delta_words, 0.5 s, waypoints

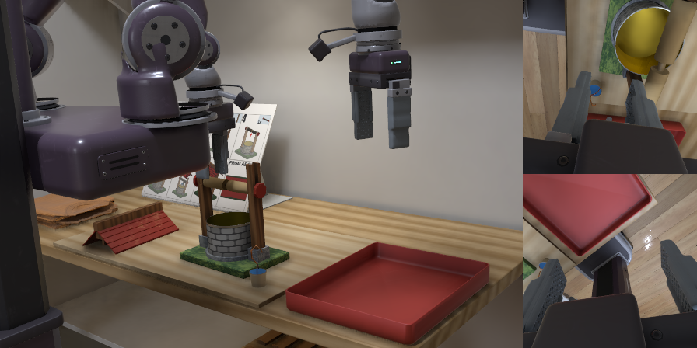R 166 165 955, 0 100 -1, 33 -1 -94, 94. L -110 251 1195, 0 100 0, 70 0 71, 36. Base. Camera 460, -1 22 98, 100 7 0

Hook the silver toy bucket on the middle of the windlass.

R left 1 near 2 tipaway 0 L up 1 near 2 tipaway 0 B447483500
